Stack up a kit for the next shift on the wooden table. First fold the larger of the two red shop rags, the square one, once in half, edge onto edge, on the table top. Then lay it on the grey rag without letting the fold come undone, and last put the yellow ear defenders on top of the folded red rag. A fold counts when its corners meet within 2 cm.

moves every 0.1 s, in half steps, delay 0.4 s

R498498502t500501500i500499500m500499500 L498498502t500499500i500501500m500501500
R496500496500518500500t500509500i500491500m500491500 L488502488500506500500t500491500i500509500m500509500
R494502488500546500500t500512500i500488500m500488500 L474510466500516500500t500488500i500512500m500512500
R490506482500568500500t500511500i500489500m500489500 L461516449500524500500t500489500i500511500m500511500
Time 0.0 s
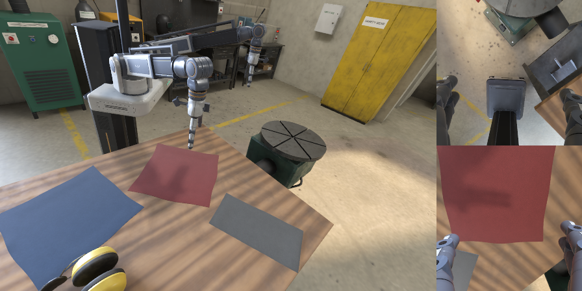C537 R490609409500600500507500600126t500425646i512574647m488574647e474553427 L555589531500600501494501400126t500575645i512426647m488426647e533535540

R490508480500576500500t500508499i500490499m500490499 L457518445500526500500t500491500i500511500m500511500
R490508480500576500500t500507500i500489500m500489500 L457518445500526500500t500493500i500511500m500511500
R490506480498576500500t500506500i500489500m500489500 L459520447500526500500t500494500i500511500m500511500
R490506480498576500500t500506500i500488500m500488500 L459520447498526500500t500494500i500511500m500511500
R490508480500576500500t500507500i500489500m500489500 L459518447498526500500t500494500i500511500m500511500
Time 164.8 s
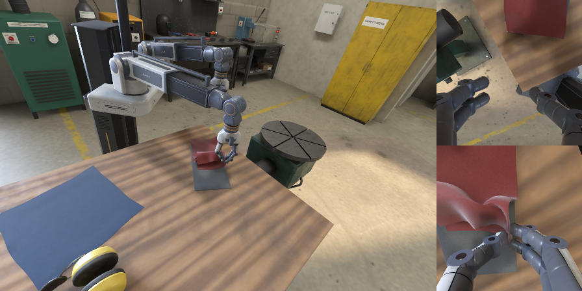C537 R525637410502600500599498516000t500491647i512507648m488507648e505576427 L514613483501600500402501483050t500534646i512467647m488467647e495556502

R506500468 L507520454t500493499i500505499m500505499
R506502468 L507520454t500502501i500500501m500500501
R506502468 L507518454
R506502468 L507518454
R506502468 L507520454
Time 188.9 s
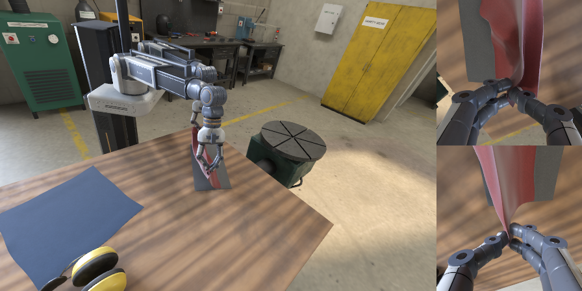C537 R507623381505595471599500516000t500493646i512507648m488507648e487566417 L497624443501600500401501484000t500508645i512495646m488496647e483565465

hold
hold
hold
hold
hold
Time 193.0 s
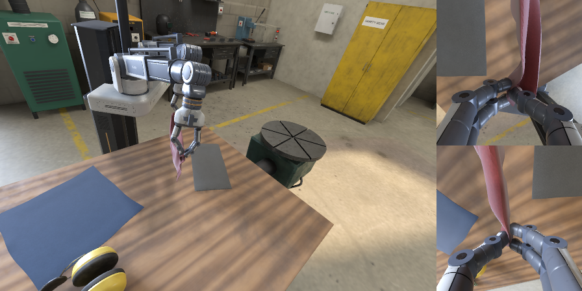C537 R485607378492596474598512515000t500493646i512507648m488507648e475553414 L475607441490599492402489484000t500508645i512495646m488496647e470551468

R508518502 L506518504
R514538504 L512540506
R520550506 L518552506
R520548506 L522550508
R526546506500500500500 L528548508
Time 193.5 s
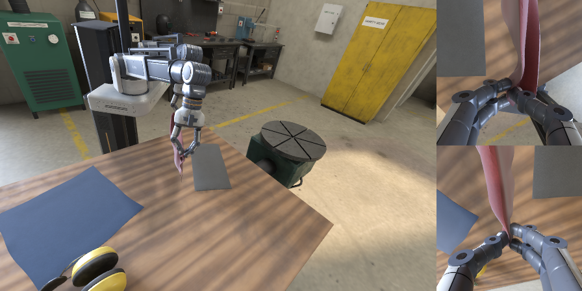C537 R485607378492596474598512514000t500493646i512507648m488507648e475553414 L475607441489599492402488485000t500508645i512495646m488496647e470551468

R532544506 L534546510
R540542507500500502500 L540544509500500502500
R542540509 L544542511
R544540509498500502500 L548542511498500502500
R546538509498500502500 L548540511498500502500
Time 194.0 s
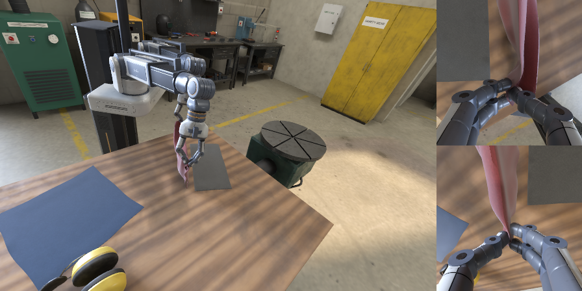C537 R489617379492596474598512515000t500493646i512507648m488507648e479562414 L479617442489599492402488485000t500508645i512495646m488496647e474561468

R546536509498502504500 L548540511498500504500
R546534509500502504500 L548536511498500504500
R546532509498500506500 L548534511496500504500
R546530509498500506500 L546532511494500504500
R544528509498500506500 L546532513494500504500
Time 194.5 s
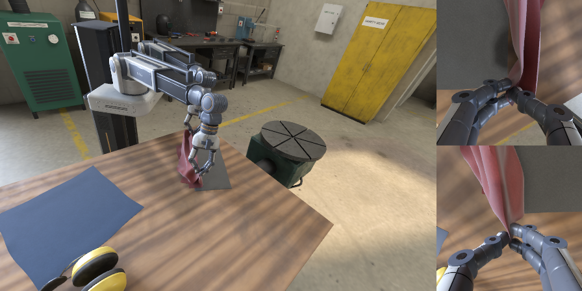C537 R500630381490596474598514514000t500493646i512507648m488507648e490572415 L490630444487599492402486485000t500508645i512495646m488496647e484571470

R544528509498502508500 L546530511494500504500
R544526509498500508500 L546528511496500504500
R542526509498500506500 L542528511496500504500
R526516508500500504500 L528518510
L512506506
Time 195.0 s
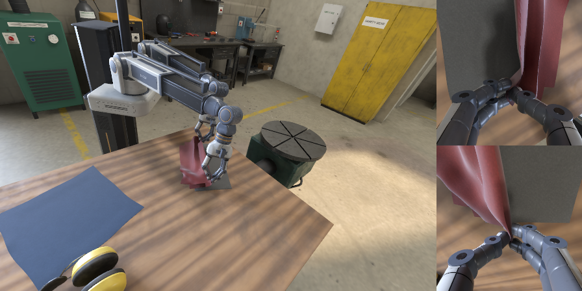C537 R512639383484595473597520513000t500493646i512507648m488507648e503579416 L502639445482598489403481485000t500508645i512495646m488496647e497579472

R498496502500500500500 L502498504498500500500
hold
hold
hold
hold
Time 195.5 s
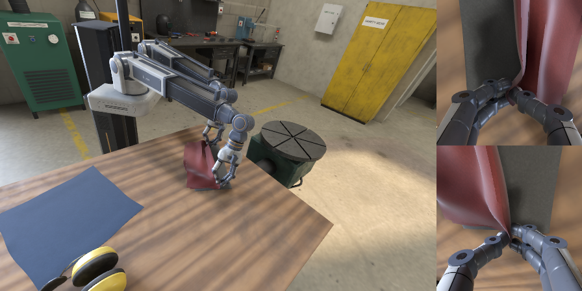C537 R521644384479594473596525513000t500493646i512507648m488507648e514585417 L510644447480597486404478486000t500508645i512495646m488496647e506584474

R500496502 Li500520489
R502498502t500519488i500484491m500484491 L502498504t500483490i500512493m500513493
R504498502t500495498i500507498m500507498 L504500504500500498500t500506498i500490499m500490499
R506498502500500498500t500474500i500523499m500526499 L506500504t500525501i500472500m500476500
R512498504500500496500t500472501i500530499m500525499 L510498504500500494500t500528501i500473500m500469500
R516498506502500492500t500472501i500526500m500526500 L516498506500500492500t500527502i500474501m500474501
R524498508502498488500t500486499i500514499m500514499 L522498506500498488500t500513500i500487500m500484500
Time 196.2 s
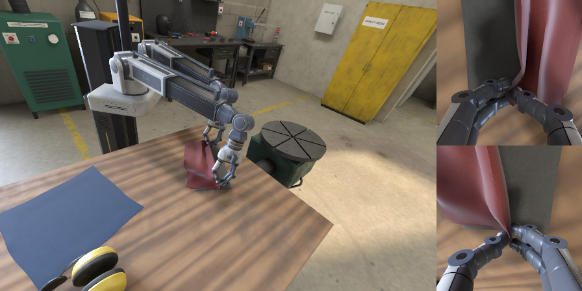C537 R521644384480594473596524513000t500493646i512507648m488507648e514585417 L511645447480597486404478486000t500508645i512495646m488496647e506584475

R528496508502498486500t500494500i500505500m500507500 L528498508502498486500
R530494508502498486500t500499500i500501500m500502500 L530494508502498484500m500497500
R528490508502498486500 L528490508502500484500m500499500
R518474506502498488500 L520474506502500488500
R510454504502498488500 L510456502504500490500
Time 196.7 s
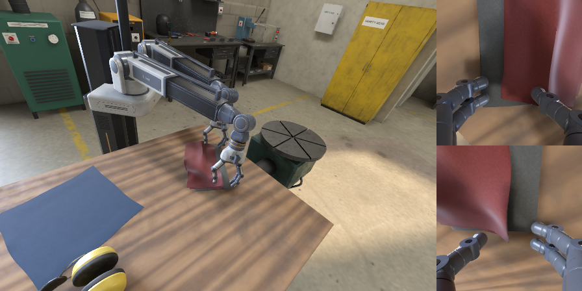C537 R524645384484595474597520513056t500463646i512536647m488535647e515585417 L514645448485598486403483485055t500537646i512465647m488466647e507584475

R502438502502500490500 L502440502504500492500
R498436502502500492500 L498438502504500494500
R498456504 L498456502
R498480502 L498480502
hold
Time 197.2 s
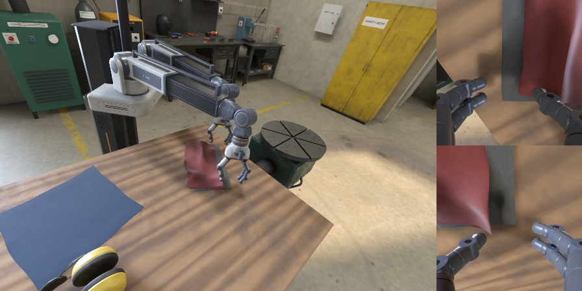C537 R531639385496597475599508515059t500462646i512537647m488537647e514580417 L521639448497599488401495484058t500538645i512463647m488463647e506580475

hold
hold
R476500504508500498500t500492500i500508500m500508500 L462494495498500502500t500492500i500508500m500508500
R456502503516500498500t500490500i500510500m500510500 L424492487496500504500t500497500i500502500m500502500
R442504501522500498500 L400488483494500506500t500488498i500509499m500509499
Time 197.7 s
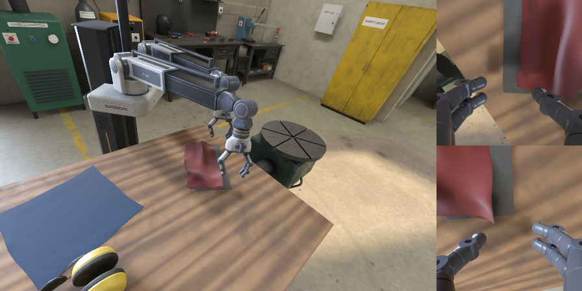C537 R531632385499597476599505515059t500462646i512537647m488537647e513573417 L521633449499599490401497484058t500538645i512463647m488463647e505573474

R442504503522498498500 L402488485494500508500t500495500i500505500m500505500
R444504503522498498500 L404488485494500508500m500505500
R446506503520500498500 L406492485494500508500t500497501i500504500m500504500
R456512503516500498500 L416504487490500508500t500493499i500505499m500505499
R468520504510500500500 L426518487488502508500t500482495i500513497m500513497
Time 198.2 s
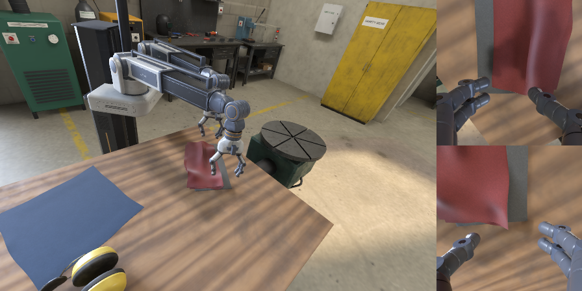C537 R524633386500599485599502515075t500453646i512545647m488545647e506573412 L509632446496599487401494484049t500533645i512467646m488467647e496572474

R478526506504500500500 L436530489486500508500t500497500i500502500m500502500
R482530504 L442534489486500508500t500504501
R486528504 L456532491488500508500i500495502m500495502
R490526502 L468526494492500506500
R494524502 L484520498
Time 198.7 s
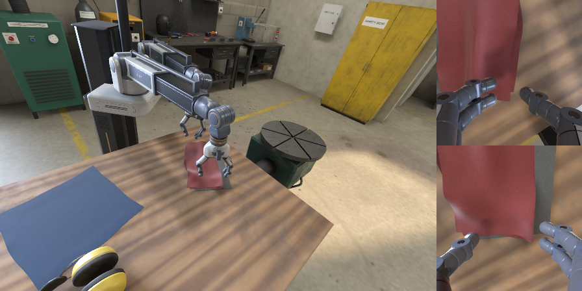C537 R512637387502600500599498516078t500452646i512547647m488547647e495575406 L485633442489597480402486486022t500518643i512479645m488479645e480574475

R498522502 L494516502
R500520502 L500514502
R500518502 L500512502
R498512502 L498508502
hold
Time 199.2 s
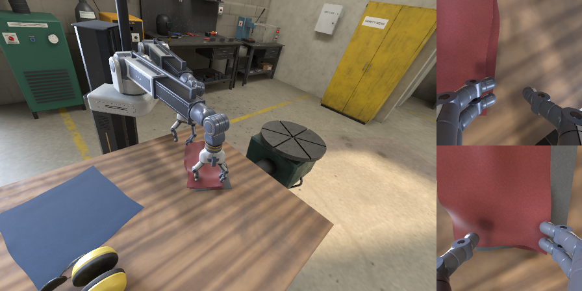C537 R510645387502600500599498516078t500452646i512547647m488547647e492582406 L477641440485595473403480486033t500525645i512475647m488475647e473581478

hold
R500500502t500499500
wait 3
Rt500499500 L502498502
hold
Rm500501500
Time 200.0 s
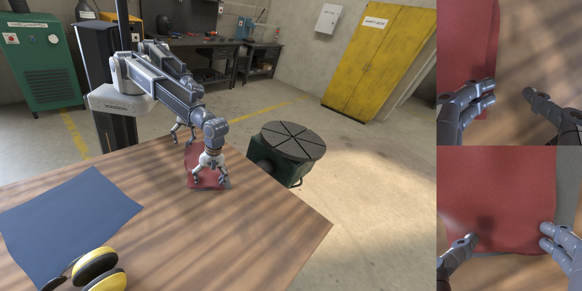C537 R510648387502600500599498516079t500452646i512547647m488547647e493585406 L477643440484595473403480486033t500526645i512475647m488475647e473584478

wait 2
Rt500499500 L498504502
L496512502
L496516502
L496516500
hold
L498502502
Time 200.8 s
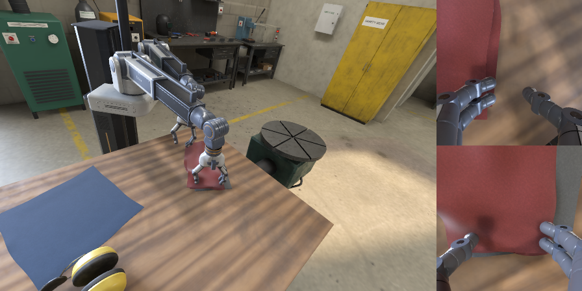C537 R510648387502600500599498516079t500451645i512547647m488547647e493585406 L477644440484595473403480486033t500526645i512475647m488475647e473585478

hold
hold
L498500504m500498501
L498500508
L498500512m500497501
L498500514
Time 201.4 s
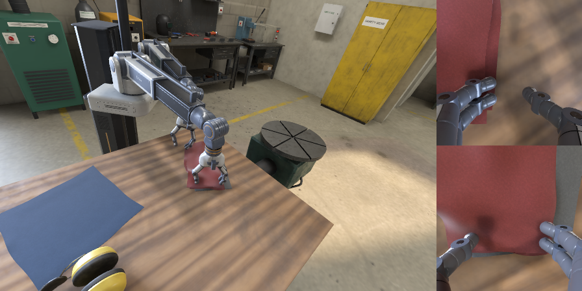C537 R510648387502600500599498516079t500451645i512547647m488547647e493585406 L476647440485595473403481487033t500526645i512475647m488476646e473587478

Rt500498500i500501500 L498500514
L498500514m500496501
L498500514
L498502512
hold
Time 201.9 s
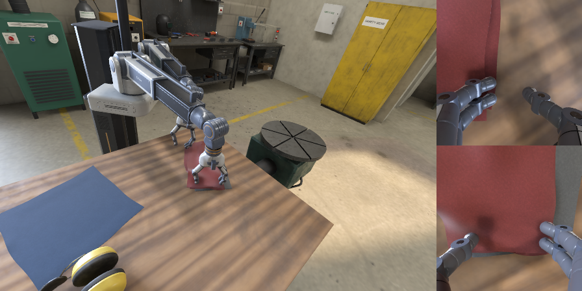C537 R510648387502600500599498516079t500451645i512547647m488547647e493585406 L476647441485595473403481487033t500526645i512475647m488476646e473587479

hold
Rt500499500 Lm500496502
hold
Rm500502499 Lm500495502
R498498502 L498494504
R498494502 L498484504
R498484504m500501500 L498470506500500500500
R498472506m500499501 L498454512504500498500m500500499
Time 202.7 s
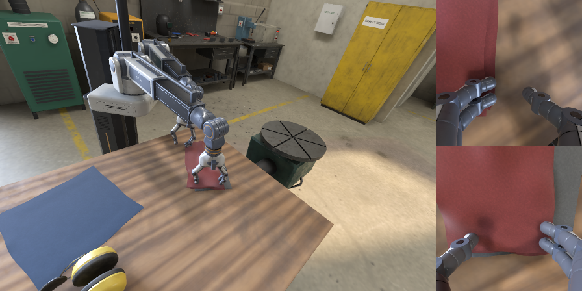C537 R510648387502600500599498516079t500451645i512548647m488547647e493585406 L476647443485595473403481487033t500526645i512475647m488476646e472587481

R498458512 L496442522508500496500m500503499
R498448516t500501500 L494432530510500494500
R496450526500504500500 L503432544512500494500
R493464540500512500500 L519440562514500492500
R493482554500518500500 L535452578514500492500
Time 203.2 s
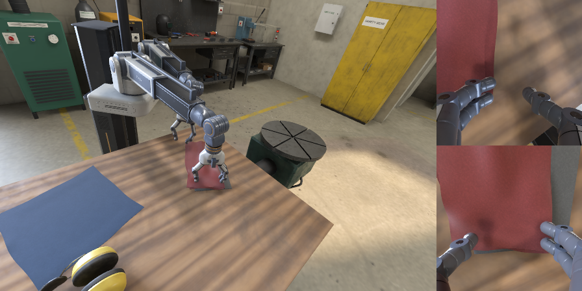C537 R510645388502600500599498516081t500450645i512548647m488549646e492583407 L476640445485596475403482486035t500526645i512475647m488472647e472583482

R491494562500520500500 L545460585514500492500
R491498566500522500500 L551464589514500494500
R491500568500524500500 L551466589514502494500
R493500568500524500500 L551466589514500494500
R491500568502522500500 L551464589514500492500
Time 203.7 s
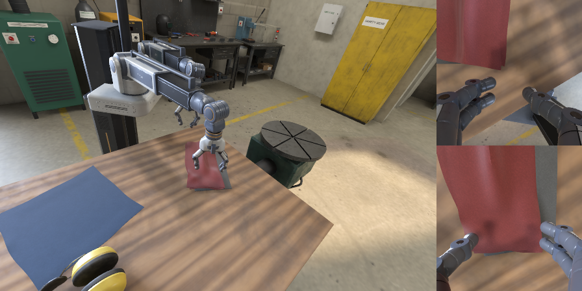C537 R509637397502600500600498507080t500451645i512548647m488548647e491576414 L480626459492598485402490485034t500526645i512475647m488474647e471569488

R491502566502520500500 L553464589512500492500
R491508562500516500500 L555466587510500494500
R491514558500510500500 L561466583508500496500
R491520554 L565466581
R493516540 L553472563
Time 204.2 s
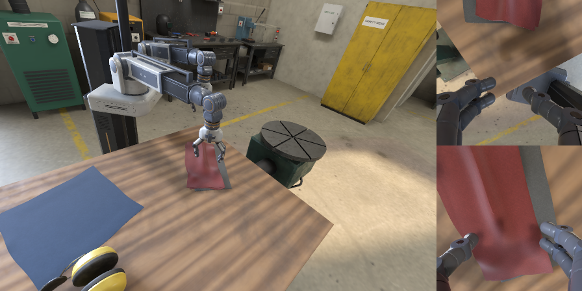C537 R507638413502600499599498487080t500451645i512548647m488548647e488576429 L494618482498600496401497484034t500526645i512475647m488474647e479561502

R496508520 L528486534
R498500506
hold
hold
hold
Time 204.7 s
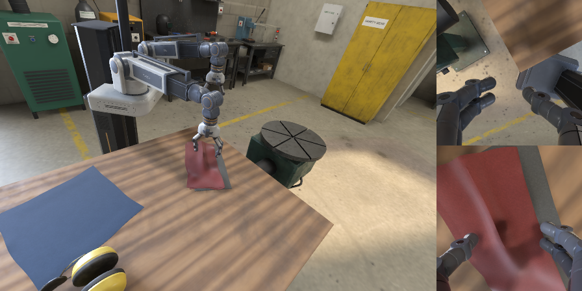C537 R505641425502600499598498481080t500451645i512548647m488548647e485580441 L508611499500600500401500484034t500526645i512475647m488474647e489555516

hold
hold
L496498500
hold
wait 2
R498510502
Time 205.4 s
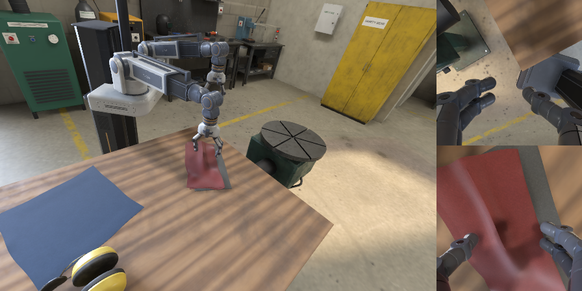C537 R505642426502600499598498481080t500451645i512548647m488548647e485580442 L509610500500600500401500484034t500526645i512475647m488474647e490555516

R496522500
R496526500
R496522500
R498516502
R498514502
hold
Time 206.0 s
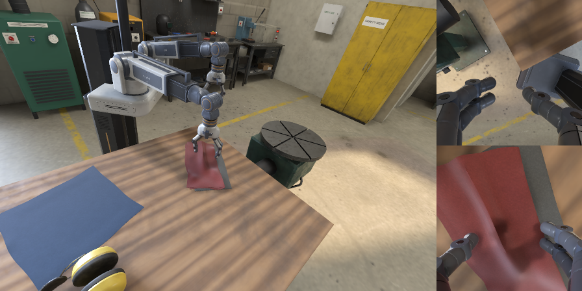C537 R505644426502600499598498481080t500451645i512548647m488548647e484582442 L509610500500600500401500484034t500526645i512475647m488474647e490555516

R500502500
R504502494500496500500
R506500484500490500500
R512500472500484498500i500499500
R515500464500480498500
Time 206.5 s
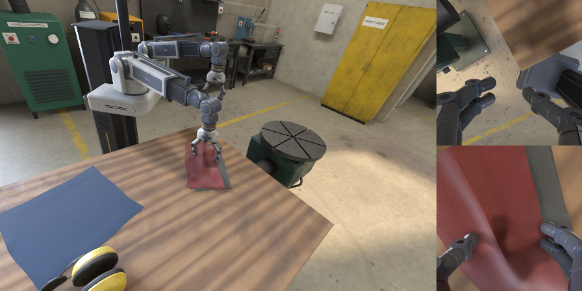C537 R505648426502600499598498481079t500451645i512548647m488548647e484585442 L509610500500600500401500484034t500526645i512475647m488474647e490555516

R519500456500474498500
R521500452500472500500
R523500450498470500500
R523500450498470498500t500501501
R521500450500468498500
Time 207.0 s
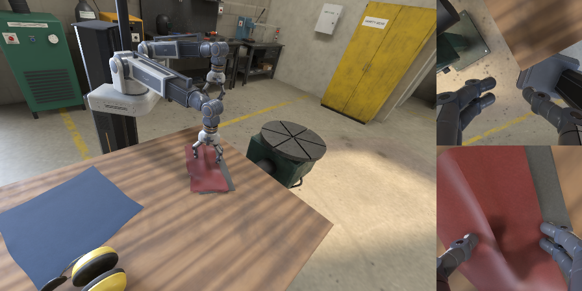C537 R507648421502600500600498491080t500451645i512548647m488548647e487585437 L509610500500600500401500484034t500526645i512475647m488474647e490555516

R521500448500468500500
R523500448498468500500
R523500450498468498500
R521500450500466498500
R521500450500466498500
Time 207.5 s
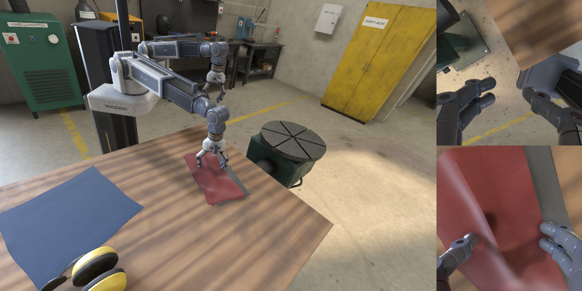C537 R512648410502600500599498513080t500451646i512548647m488547647e493585425 L509610500500600500401500484034t500526645i512475647m488474647e490555516

R521500450500466498500t500501500
R521500450500468500500
R519500454500470500500
R517500458500472498500
R514500468500476498500
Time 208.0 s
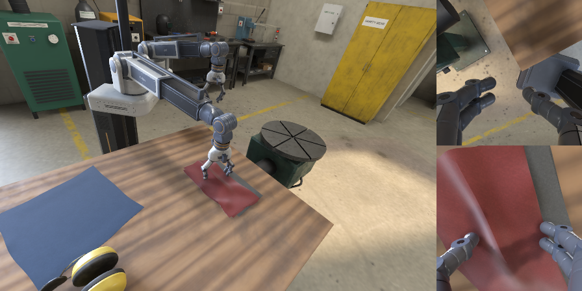C537 R518648396501600501590498543079t500451646i512547647m488548647e500585413 L509610500500600500401500484034t500526645i512475647m488474647e490555516

R510500476500482498500t500500499
R506500488t500499499
hold
Rt500499500
hold
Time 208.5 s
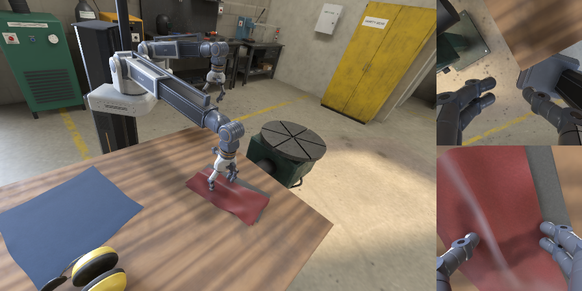C537 R523649385501600501577498564078t500452646i512547647m488548647e505585402 L509610500500600500401500484034t500526645i512475647m488474647e490555516

hold
R500500494
R504500486500498500500
R510498474498498498500t500499501
R514498468494498494500
R515498462490498488500
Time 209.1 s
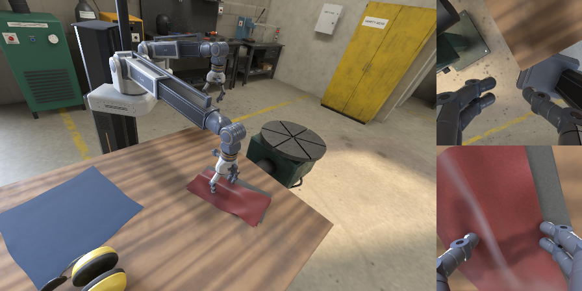C537 R524649383502600501574498567079t500451645i512547647m488548647e506585401 L509610500500600500401500484034t500526645i512475647m488474647e490555516

R515498458488496484500
R517498456486498482500
R517498456486498482500
R517498456486500480500t500501500
R517498456486500480500
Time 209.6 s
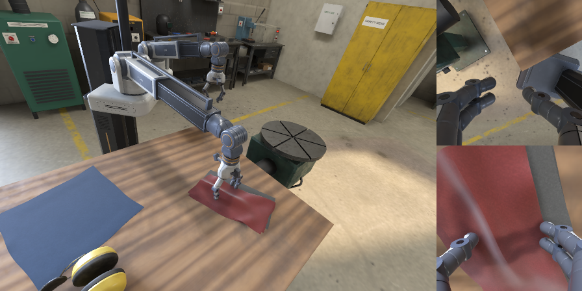C537 R527649376507600497573497568080t500451646i512547647m488548647e506585397 L509610500500600500401500484034t500526645i512475647m488474647e490555516

R517498456486500480500
R517498456484500480500
R517498456484500480500
R517498458484500480500
R515498460486500480500t500499500
